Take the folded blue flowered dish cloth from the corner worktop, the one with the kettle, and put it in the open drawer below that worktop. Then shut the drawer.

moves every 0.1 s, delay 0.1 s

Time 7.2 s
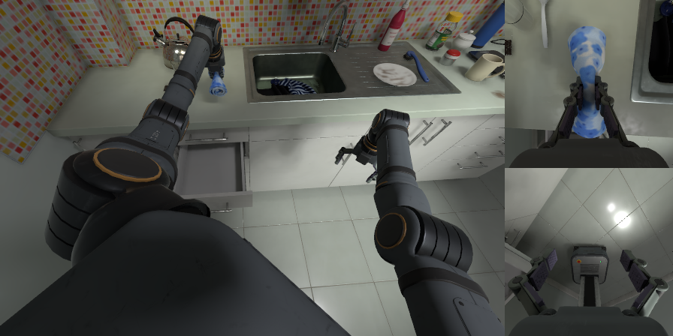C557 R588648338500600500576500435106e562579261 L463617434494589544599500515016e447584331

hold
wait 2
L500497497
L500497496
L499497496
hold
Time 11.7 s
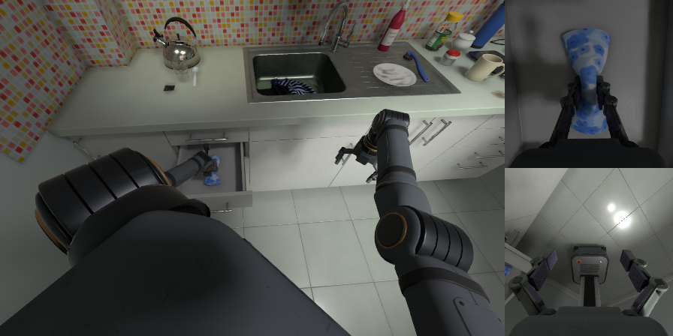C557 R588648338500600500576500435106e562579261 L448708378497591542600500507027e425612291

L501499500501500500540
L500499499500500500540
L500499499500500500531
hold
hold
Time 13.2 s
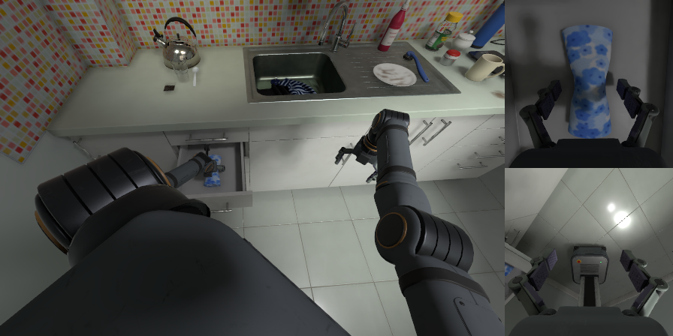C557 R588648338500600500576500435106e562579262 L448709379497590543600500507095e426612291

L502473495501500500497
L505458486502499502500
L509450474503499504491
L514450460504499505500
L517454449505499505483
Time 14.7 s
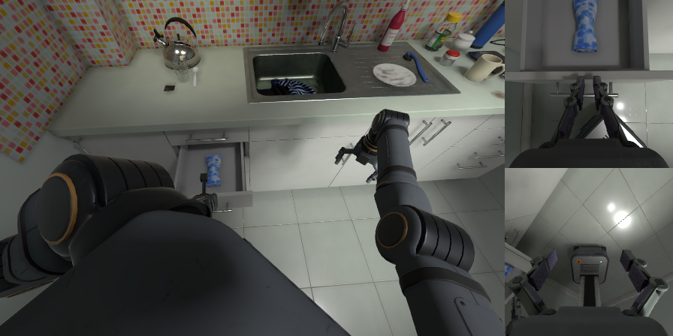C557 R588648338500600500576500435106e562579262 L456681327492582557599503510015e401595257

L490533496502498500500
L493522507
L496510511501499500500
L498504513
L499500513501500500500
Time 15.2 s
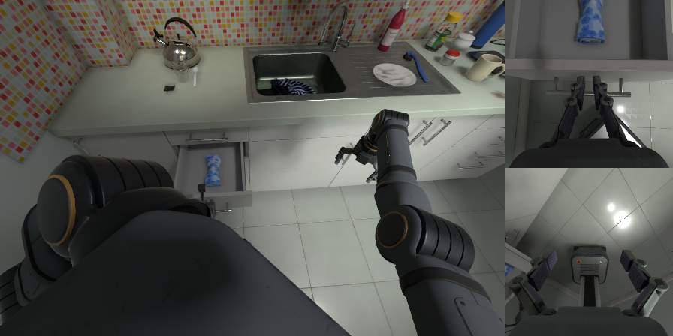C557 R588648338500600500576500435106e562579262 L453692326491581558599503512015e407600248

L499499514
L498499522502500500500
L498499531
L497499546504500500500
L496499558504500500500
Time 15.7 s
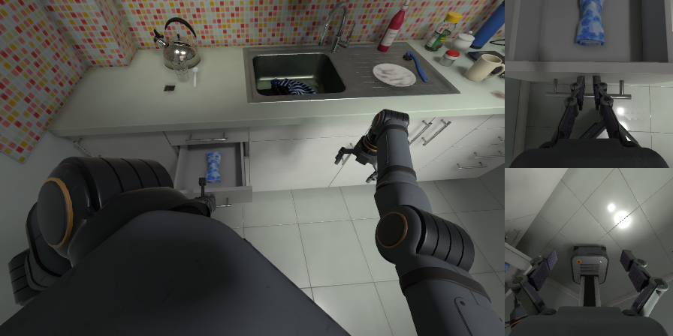C557 R588648338500600500576500435106e562579262 L452692335491580559599503512014e407601255

L495499567505500500500
L495498571505500500500
L495498572506500500500
L495497572506500500500
L495497571506501500500
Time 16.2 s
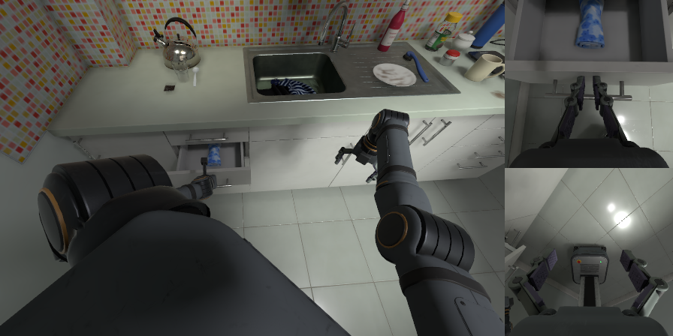C557 R588648338500600500576500435106e562579262 L450693361491576564599502512014e409605272

L495497570505501500500
L495498569505501500500
L495498566505500500500
L496498554
L497498541503500500500
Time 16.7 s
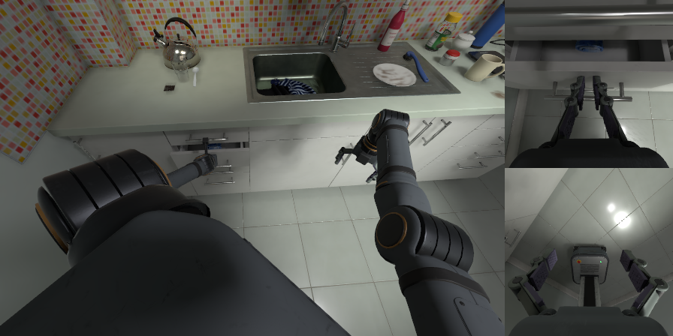C557 R588648338500600500576500435106e562579262 L448693389491572569599501511014e419609286

L498498528
L498498519
L499498511
hold
L500498501501500500500
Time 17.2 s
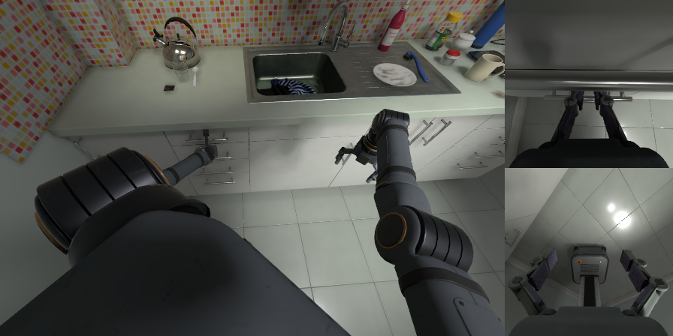C557 R588648338500600500576500435106e562579261 L448692399491571570599501511015e426611293

hold
hold
hold
L501498491500500500516
L501498481500500500540
L502496466499499500540
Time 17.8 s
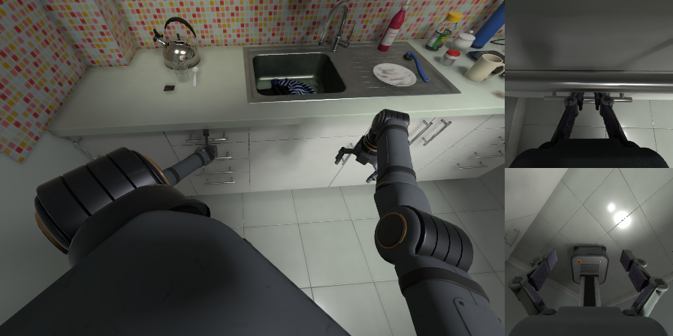C557 R588648338500600500576500435106e562579262 L448692399491570571599501511015e426611293

L503493455499499500540
L504490449498500500540
L504488449498500500540
L503488456498500500540
L502490466499500500540
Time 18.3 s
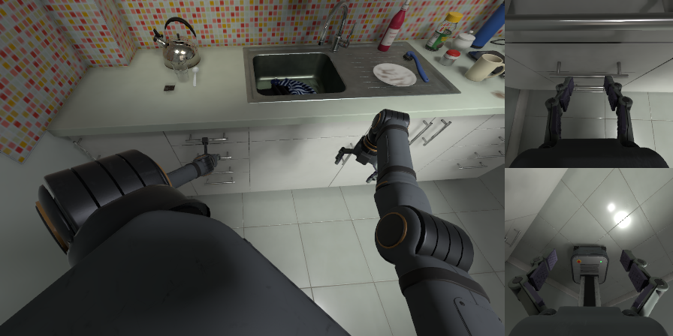C557 R588648338500600500576500435106e562579262 L449690383491571569599502511062e416608285

L501493479499500500530
hold
hold
hold
hold
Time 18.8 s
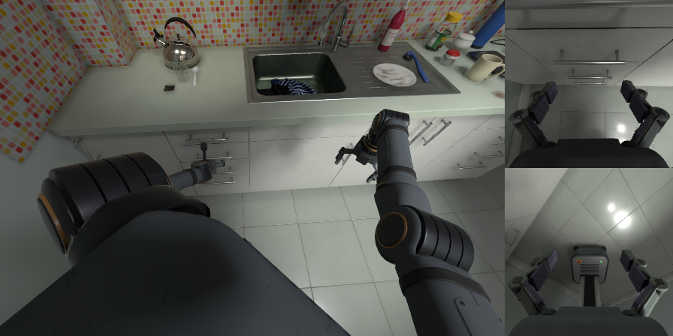C557 R588648338500600500576500435106e562579262 L449688375491572568599502511106e410604281

hold
hold
hold
hold
hold
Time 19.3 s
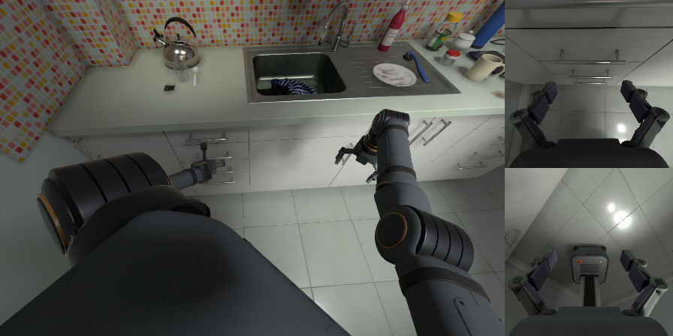C557 R588648338500600500576500435106e562579262 L449688374491572568599502511106e410604281

hold
hold
hold
hold
hold
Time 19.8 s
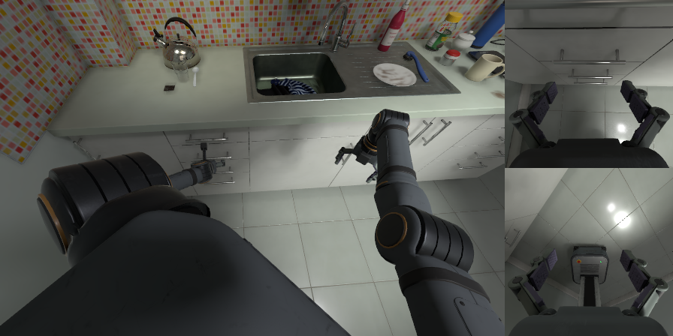C557 R588648338500600500576500435106e562579262 L449688374491572568599502511106e410604281

done
